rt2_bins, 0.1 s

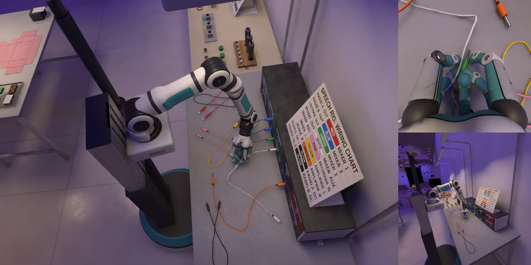R 457 -95 872, -39 -55 -74, -14 83 -55, 17, tips 0 -25 147, 24 -8 147, 0 4 138, 12 -17 93, -18 -4 148. Base. Camera 263 -729 2225, 2 54 -84, 96 -23 -13

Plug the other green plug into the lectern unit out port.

0 126 129 126 128 128 129 226 128 128 128 128 128 128 128 128 128 128 128 128 126 127 129 128 128 128
